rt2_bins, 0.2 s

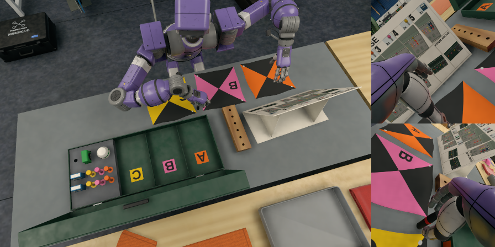R 381 -28 64, 0 0 -100, 27 96 0, 40, tips 15 19 124, 24 74 126, 6 74 125, -10 41 66. L 338 378 151, 0 0 -100, -98 17 0, 96, tips 15 12 123, 21 -106 124, 4 -106 125, -13 -107 122. Base. Camera 861 -191 1022, -37 7 -93, 23 97 -2

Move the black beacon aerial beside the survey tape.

0 127 128 127 128 128 128 148 128 128 128 128 128 128 128 128 128 128 128 128 128 128 128 128 128 128 0 128 128 128 128 128 128 128 128 128 128 128 128 128 128 128
